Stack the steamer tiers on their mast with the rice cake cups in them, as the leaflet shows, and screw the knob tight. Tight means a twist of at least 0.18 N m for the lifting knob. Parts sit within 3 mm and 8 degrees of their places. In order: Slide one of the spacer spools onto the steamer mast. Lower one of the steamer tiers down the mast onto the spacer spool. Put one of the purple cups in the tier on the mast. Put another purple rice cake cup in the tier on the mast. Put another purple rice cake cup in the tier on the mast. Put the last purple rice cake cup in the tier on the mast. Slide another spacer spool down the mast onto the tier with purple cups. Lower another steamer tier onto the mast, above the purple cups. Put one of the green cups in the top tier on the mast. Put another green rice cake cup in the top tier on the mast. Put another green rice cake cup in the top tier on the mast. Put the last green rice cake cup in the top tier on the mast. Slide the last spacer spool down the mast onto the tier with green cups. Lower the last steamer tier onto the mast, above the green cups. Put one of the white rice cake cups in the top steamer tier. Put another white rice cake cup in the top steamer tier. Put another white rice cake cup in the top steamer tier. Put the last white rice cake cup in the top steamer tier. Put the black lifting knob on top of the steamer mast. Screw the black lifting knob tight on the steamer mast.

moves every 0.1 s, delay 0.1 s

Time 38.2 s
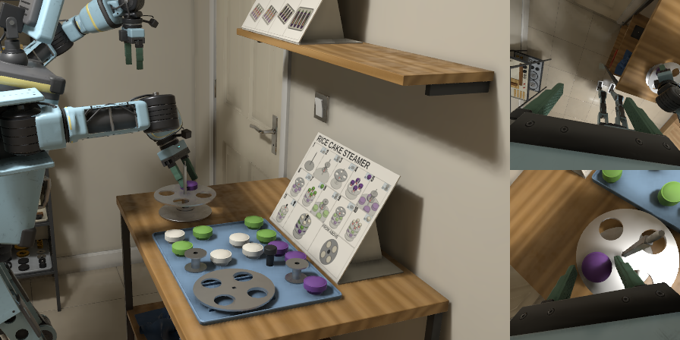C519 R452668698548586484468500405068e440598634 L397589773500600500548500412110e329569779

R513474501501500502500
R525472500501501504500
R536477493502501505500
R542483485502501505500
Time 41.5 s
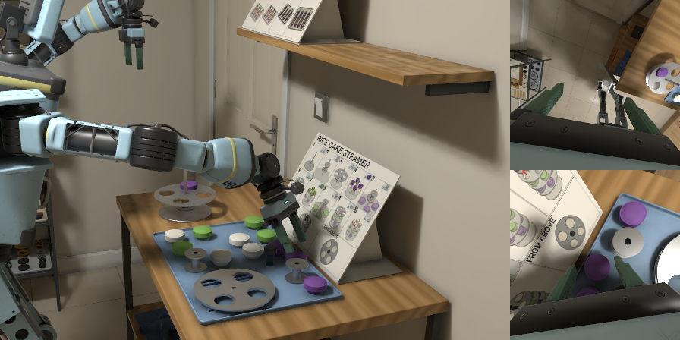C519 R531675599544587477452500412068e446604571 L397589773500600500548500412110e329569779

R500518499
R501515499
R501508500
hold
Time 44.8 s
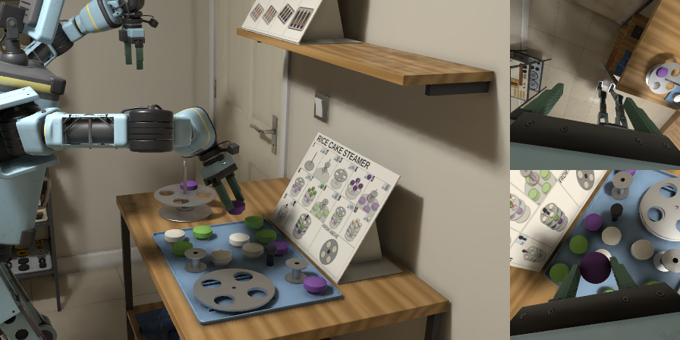C519 R486659634546587480460500409054e446592571 L397589773500600500548500412110e329570779

R456497532500498500500e506496525
R456498532500498500500e506496529
R456498532500497500500e505496532
R456499533e504497536
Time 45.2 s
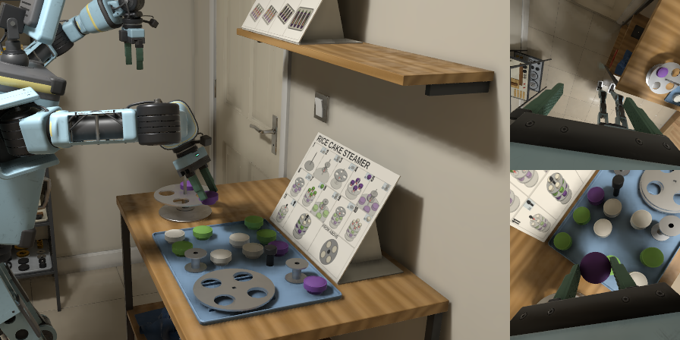C519 R470658646547586481462501407054e448591580 L397589773500600500548500412110e329570779

R457500533500498501500e503499540
R458501534499498501500e501501543
R460501537500498500500e499502547
R464501541500498500500e495502550
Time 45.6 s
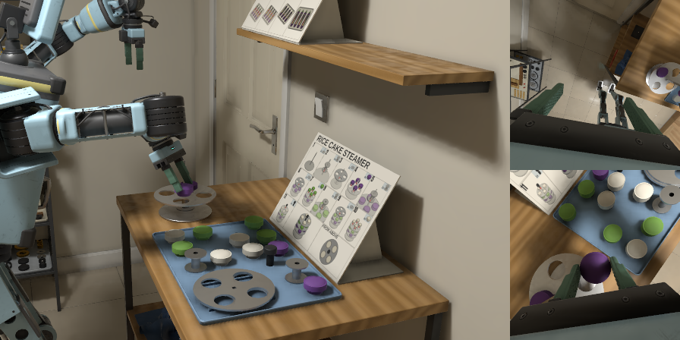C519 R449658663547587483465500406054e449590602 L397589773500600500548500412110e329569779

R469504543500498500500e493505550
R477503543500498500500
R483507538
R490507528501499500500
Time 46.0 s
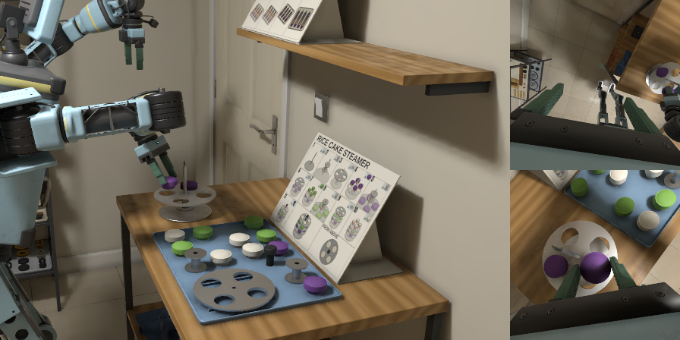C519 R438660681547587483468499405054e445593622 L397590773500600500548500412110e329570779

R495509517501499500500
R498507507
hold
hold
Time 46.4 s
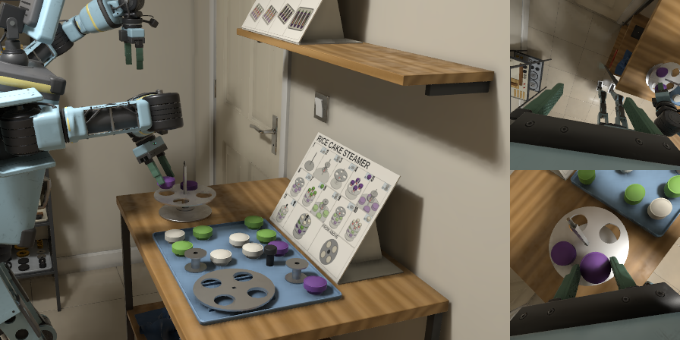C519 R436663685547587484468500405054e443595626 L397589773500600500548500412110e329569779

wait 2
R501505500
R501510500
R500512500
R500512500
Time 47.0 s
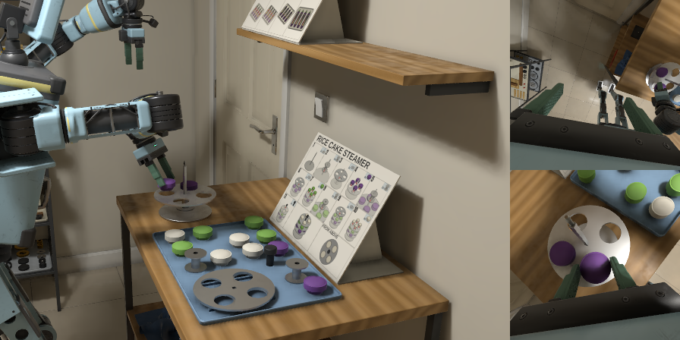C519 R437665685547587484468500405054e443596627 L397589773500600500548500412110e329569779

R500512500
R500510500
R500506500
hold
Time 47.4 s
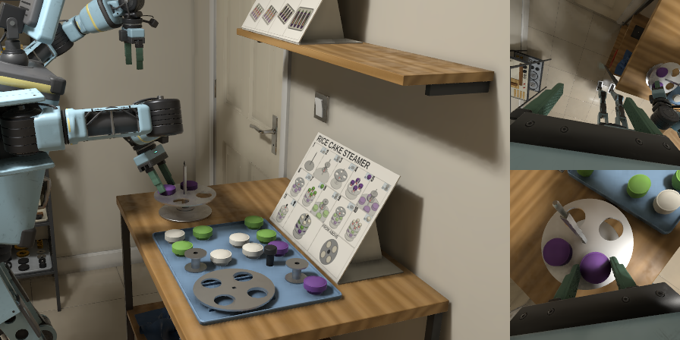C519 R437670685547587484468500405054e443599627 L397589773500600500548500412110e329569779

hold
R500500500500500500515
hold
hold
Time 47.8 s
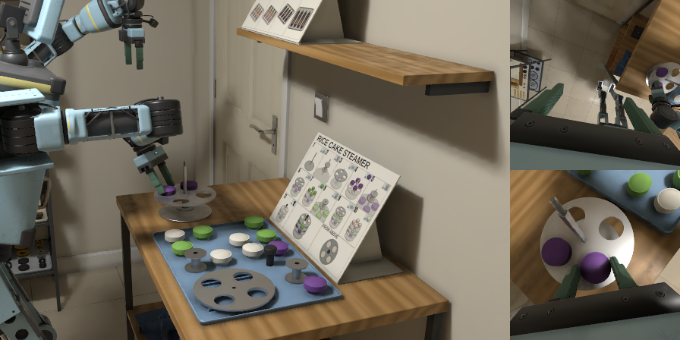C519 R437670685547587484468500405061e443600627 L397589773500600500548500412110e329569779

hold
R500498500
R500490500
R501482497500499500500
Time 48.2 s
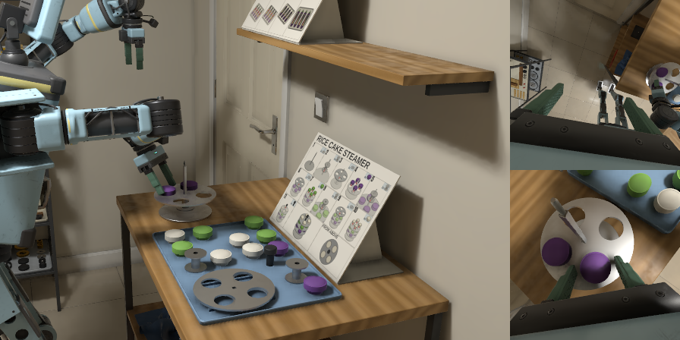C519 R437669685547587484468500405069e443599627 L397589773500600500548500412110e329569779

R504482487500493500500
R510486476500487499500e510483468
R517494466500484499500e512486455
R523501461499483499500e511492445
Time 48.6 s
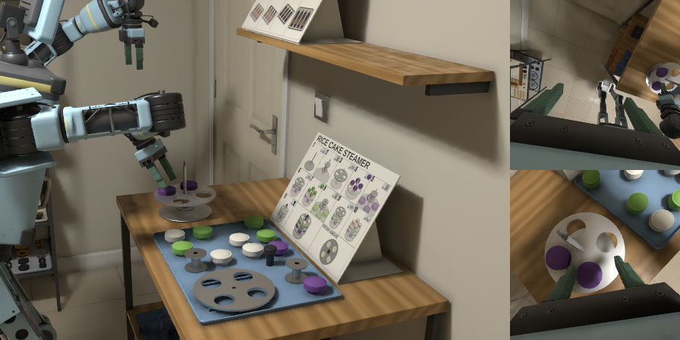C519 R441663676550586492484500401069e447592614 L397590773500600500548500412110e329570779

R530504460499483500500e508496438
R536504462500484500500e503496435
R539505464500485500500e499499436
R542503467500486500500e494499440
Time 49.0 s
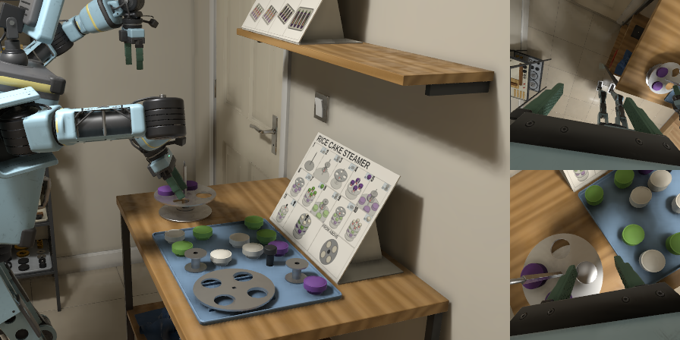C519 R456664659551586505509500400069e449591587 L397589773500600500548500412110e329569779

R543504468500487501500e490502446
R545503470500488500500e488502451
R545505470500488500500e487504458
R545506471500488500500e487505464
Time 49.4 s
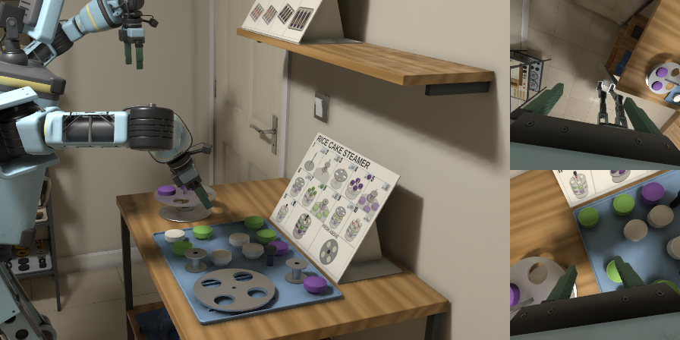C519 R472666648549586513525500403069e445592570 L397589773500600500548500412110e329569779

R545506471500487500500e487504469
R544507470500487500500e489504476
R544506470500487500500
R544505470500487501500
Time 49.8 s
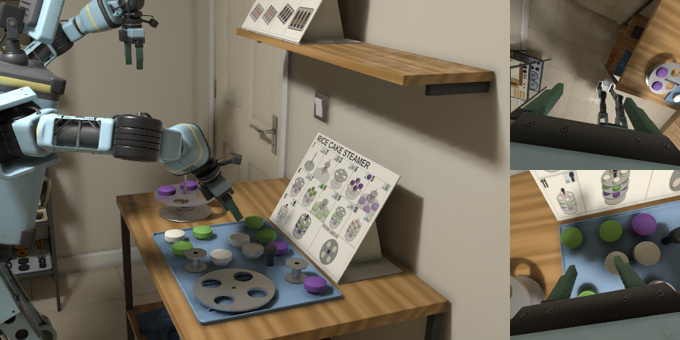C519 R494669633545586523545500411069e439594555 L397590773500600500548500412110e329570779

R544504470500487501500
R543505470500488500500
R539505473500489500500
R534505477500489500500
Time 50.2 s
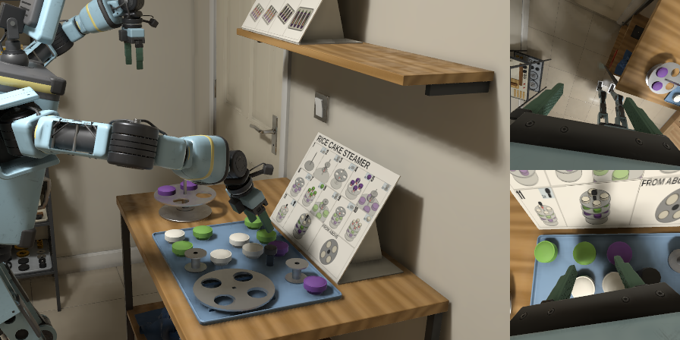C519 R513671620540587530560501420069e438597553 L397589773500600500548500412110e329570779

R524507483500492499500
R515509490500495499500
R507506496
hold
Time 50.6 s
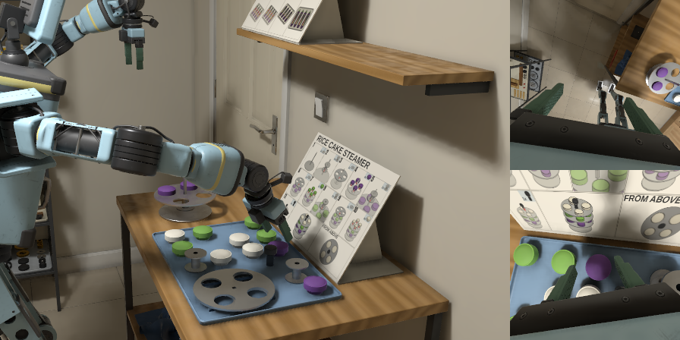C519 R521674615537586534567500425069e440601555 L397589773500600500548500412110e329570779

hold
hold
hold
R500508499
R500515499e502502505
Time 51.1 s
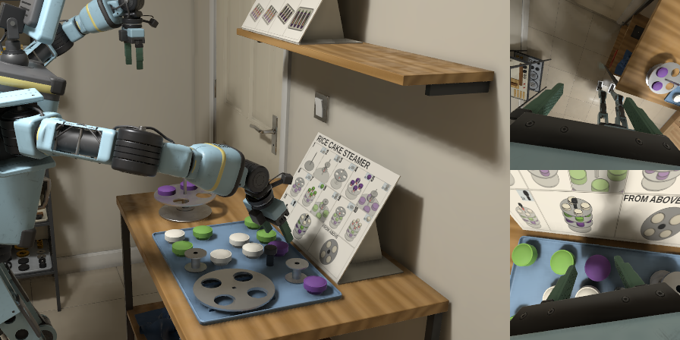C519 R520674615538586534567500425069e440600555 L397589773500600500548500412110e329570779

R500518499
R500515500
R499511499
hold
